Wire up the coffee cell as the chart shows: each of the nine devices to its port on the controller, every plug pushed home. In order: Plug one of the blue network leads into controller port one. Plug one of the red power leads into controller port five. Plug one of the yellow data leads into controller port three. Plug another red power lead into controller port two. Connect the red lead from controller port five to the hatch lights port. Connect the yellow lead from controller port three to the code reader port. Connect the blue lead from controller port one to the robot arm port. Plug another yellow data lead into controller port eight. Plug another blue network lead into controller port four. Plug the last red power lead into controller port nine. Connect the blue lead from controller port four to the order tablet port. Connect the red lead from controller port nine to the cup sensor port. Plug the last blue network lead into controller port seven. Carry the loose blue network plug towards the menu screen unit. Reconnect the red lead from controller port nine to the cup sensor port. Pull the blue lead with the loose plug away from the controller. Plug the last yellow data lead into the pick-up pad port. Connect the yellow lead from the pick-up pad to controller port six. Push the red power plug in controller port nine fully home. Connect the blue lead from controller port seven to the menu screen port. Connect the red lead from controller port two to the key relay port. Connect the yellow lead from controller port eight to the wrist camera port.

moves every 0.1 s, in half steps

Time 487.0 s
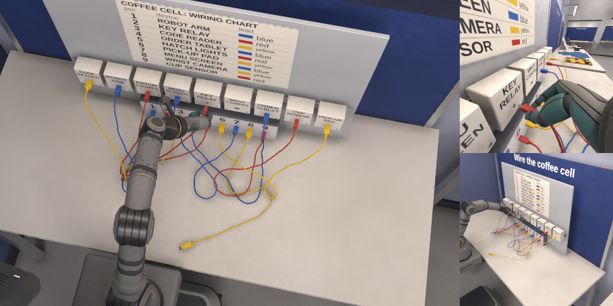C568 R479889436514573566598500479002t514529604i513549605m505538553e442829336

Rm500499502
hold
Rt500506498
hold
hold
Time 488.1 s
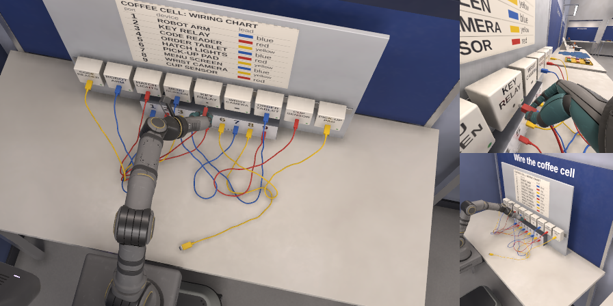C568 R479890437514573567598500479002t514529604i514550606m505537555e442829336

R503506512501498498500
R503500512
R504498511
R504496511
R504494508500502500500
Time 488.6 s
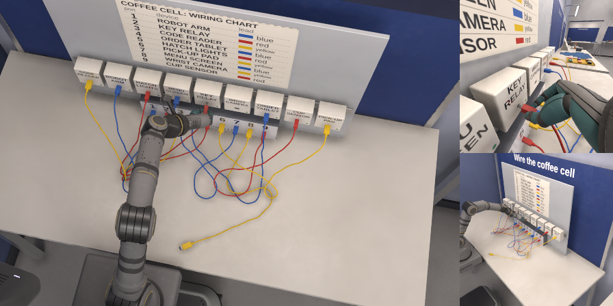C568 R480891439514573567598499480002t513529604i514550606m505537555e443830338

R502492507502504501500
R501492508t502507498i501493497
Rt502508498i501492497m500501499
Rt503510497i501491497
Rt503511497i501490497
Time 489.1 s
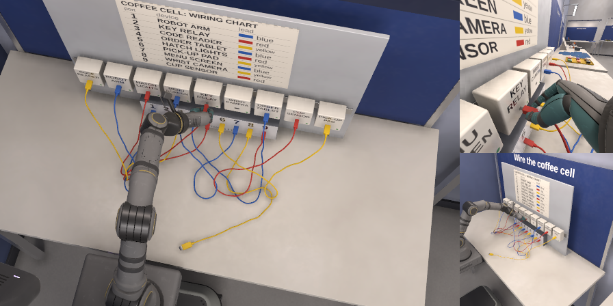C568 R480889440515573567598500478002t512529604i513549605m505538554e443831339

Rt504512496i502489496m500500499
Rt504513496i502488496
hold
hold
R499502504500508500500t504519492i503481491
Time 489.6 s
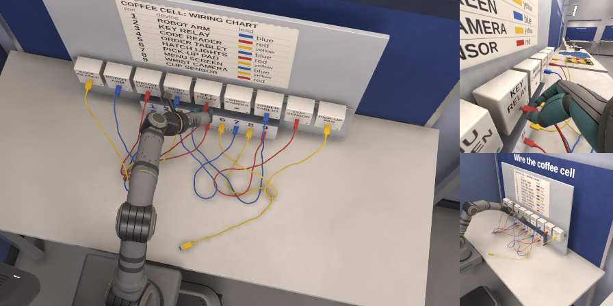C568 R480889440515573567598500478001t512530604i513549605m505538553e443831339

R498502506500514500500t505526487i505474486
R497502510t505527487
R497502513t506526487i502473485
R499502514
R501502516t508526487i505474486
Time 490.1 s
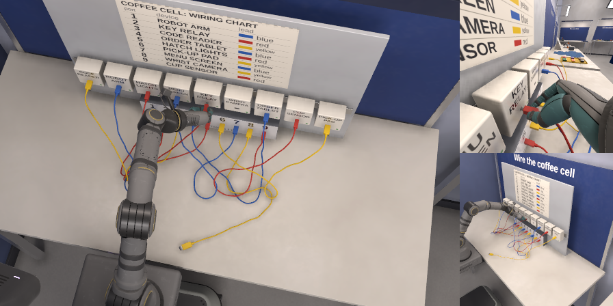C568 R480889441519573566596500472000t511531604i513548605m505538553e442833341

R503502520
R503500520
hold
R502504517
hold
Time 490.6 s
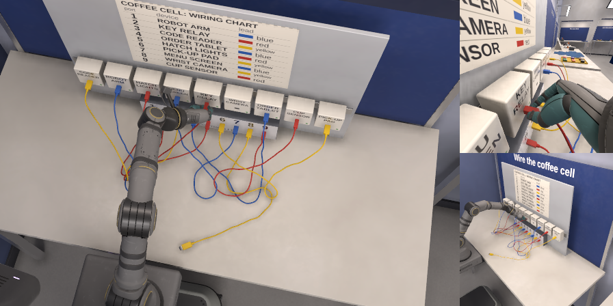C568 R480889442519573566596500472000t511531604i513549605m505538553e443834343

R503502510500500500500
hold
Rt510526487
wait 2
R500502507t505514495i502486495
R501502506t499500500i500499500
R500502503t500499500i500501500
R500502500t500498500i500501500
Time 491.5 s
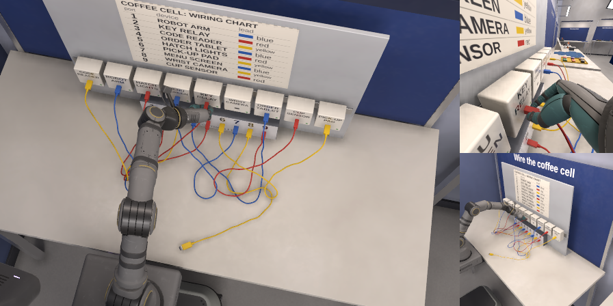C568 R480889443520573566596500472002t510529604i513551606m505538553e443834343

R499502489t501498500i500501500
R497500480t501497500i500502500
R498500476t501492500i500508499m500499503
R500498474m500498504
R500498480t501494501i500505500m500499506
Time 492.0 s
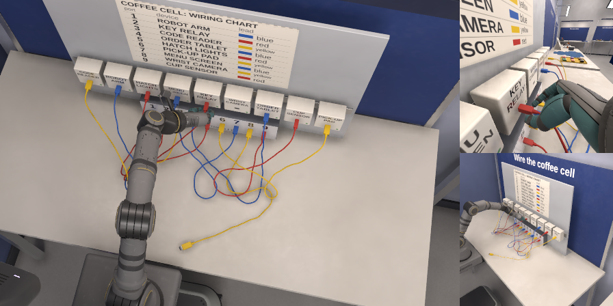C568 R480890439519573566596500472012t511523604i513558605m505536555e442831340

R499498484i500501500m500500505
Rt501499500m500501505
Rm500500502
Rm500500502
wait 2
R497482478503494500500
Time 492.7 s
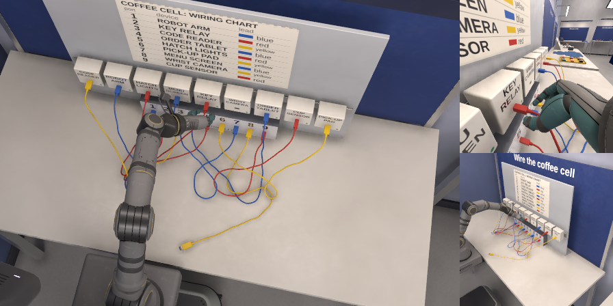C568 R479890437519573566596500472015t512520604i513559605m505536562e442830338

R494466452506490499500
R492462415506488499500
R494474390506490499500
R501506377506494499500
R510536379
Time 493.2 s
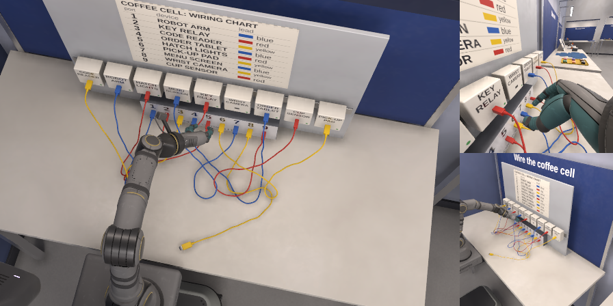C568 R478884420515569570598500479015t512520604i513559605m505536562e436822320

R517568392503500500500
R524586410503500500500
R523582434
R517564455502500501500
R511538476
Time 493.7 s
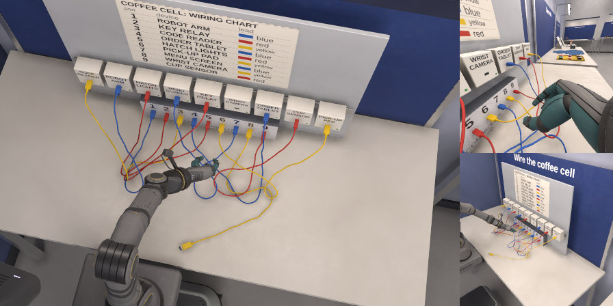C568 R482899402515567572598500479015t512520604i513559605m505536562e435820313

R506518489
hold
hold
hold
B499500500
B492500500
